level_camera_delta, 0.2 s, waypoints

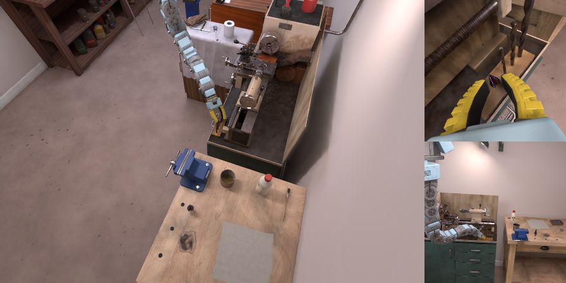R 51 1135 838, 37 70 -61, -85 0 -52, 27. Base. Camera 1117, 0 86 52, 100 0 0

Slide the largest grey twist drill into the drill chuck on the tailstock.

R500499500500500500499 B500500500
